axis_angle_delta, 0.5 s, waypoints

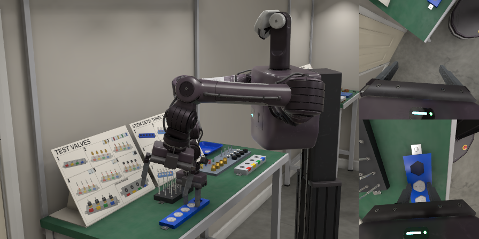R 373 -28 827, 0 0 -100, -78 62 0, 41. L 500 384 1060, 23 -14 -96, -96 12 -25, 110. Base. Camera 571 1554 1519, -10 -97 -22, -99 10 -2

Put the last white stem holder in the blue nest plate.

right position: -0.6 -0.8 2.6; rotation: -0.04 0.05 1.00 1.3; gripper: 3.6
left position: 0.0 0.0 0.0; rotation: 1.00 0.05 0.00 0.1
